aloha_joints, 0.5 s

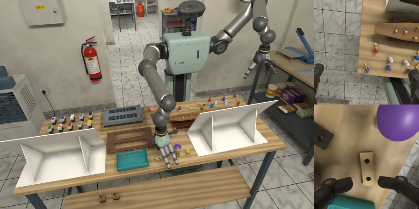R joints 100 21 -126 42 -74 30 92, 695 -330 37, 0 0 -100, 94 35 0, 34, tips 0 -28 130, 23 103 129, 0 23 130, -23 101 130. L joints -6 142 17 121 -61 45 -125, 418 343 266, 0 0 -100, 0 -100 0, 126, tips 0 76 145, 23 -102 129, 0 -74 147, -23 -102 129. Torso joints 678. Base. Camera 1380 -468 850, -80 15 -58, 20 98 -3
[-0.107, 2.474, 0.302, 2.114, -1.073, 0.789, -2.189, 1.00, 0.000, 0.076, 0.145, 0.023, -0.102, 0.129, 0.000, -0.074, 0.147, -0.023, -0.102, 0.129, 1.742, 0.365, -2.204, 0.735, -1.288, 0.524, 1.611, 0.27, 0.000, -0.028, 0.130, 0.023, 0.103, 0.129, 0.000, 0.023, 0.130, -0.023, 0.101, 0.130, 0.678, 0.000, 0.000, 0.000]

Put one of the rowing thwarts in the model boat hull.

[-0.108, 2.474, 0.302, 2.114, -1.073, 0.789, -2.189, 1.00, 0.000, 0.076, 0.145, 0.023, -0.103, 0.129, 0.000, -0.074, 0.147, -0.023, -0.103, 0.129, 1.735, 0.365, -2.201, 0.735, -1.282, 0.519, 1.614, 0.25, 0.000, -0.026, 0.129, 0.023, 0.103, 0.129, 0.000, 0.024, 0.131, -0.023, 0.103, 0.129, 0.678, 0.000, 0.000, 0.000]
